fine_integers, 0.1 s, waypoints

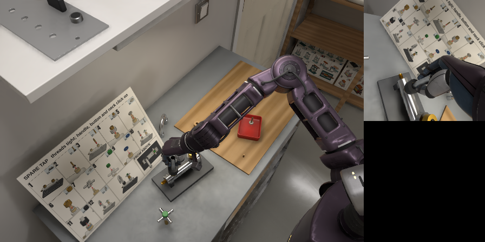R 516 25 135, 0 0 -100, 92 39 0, 9, tips 13 27 104, 21 48 106, 5 48 105, -8 34 51, -18 33 46. Base. Camera 193 365 965, 39 -47 -79, -78 -63 -1
51640,2516,13457,-17381,-26150,-69,880,1266,2662,10427,2059,4844,10551,514,4758,10533,-808,3361,5118,-1779,3324,4642,0,0,0

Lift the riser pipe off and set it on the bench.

51631,2567,13729,-17373,-26150,-57,0,1342,3658,10158,1911,4274,10338,509,4296,10314,-809,3363,4961,-1768,3373,4479,11,8,5
